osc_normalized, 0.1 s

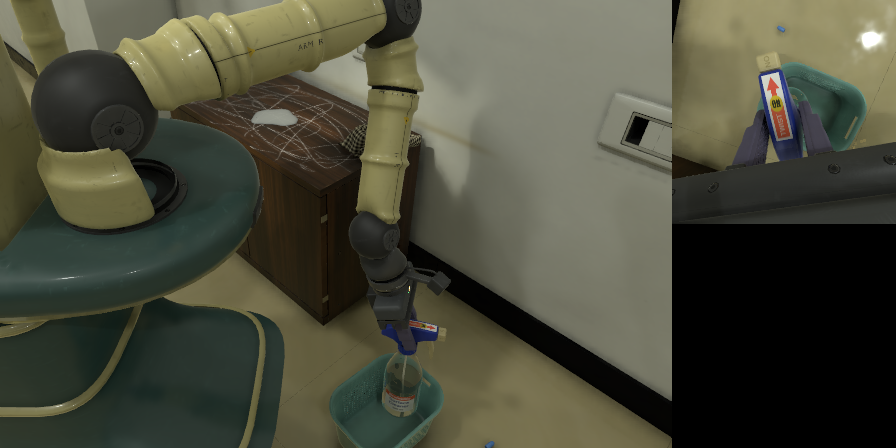R 430 101 271, 33 -9 -94, -24 -97 1, 32. Camera 312 -465 973, -2 78 -63, 100 2 0

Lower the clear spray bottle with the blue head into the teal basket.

[0.001, -0.003, -0.075, 0.000, 0.000, 0.000, 1.00]
